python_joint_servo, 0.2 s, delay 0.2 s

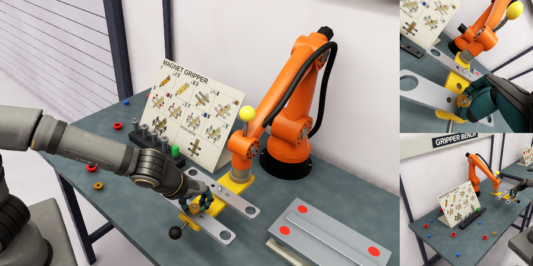R joints 44 3 17 116 26 28 -41, 468 -151 166, 1 0 -100, 100 -9 1, 21, tips 12 22 104, 17 56 106, 4 54 104. Torso joints 553. Base. Camera 204 -597 782, 42 68 -60, 86 -52 1
arm.servo_j([0.767, 0.059, 0.301, 2.017, 0.452, 0.495, -0.714])
arm.gripper.move(0.021)
arm.move_thumb(0.012, 0.022, 0.104)
arm.move_index(0.017, 0.056, 0.106)
arm.move_middle(0.004, 0.054, 0.104)
torso.move(0.553)
base.move(0.000, 0.000, 0.000)

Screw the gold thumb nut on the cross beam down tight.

arm.servo_j([0.645, 0.025, 0.286, 2.051, -0.137, 0.431, 0.185])
arm.gripper.move(0.006)
arm.move_thumb(0.017, 0.044, 0.097)
arm.move_index(0.017, 0.040, 0.100)
arm.move_middle(0.004, 0.050, 0.103)
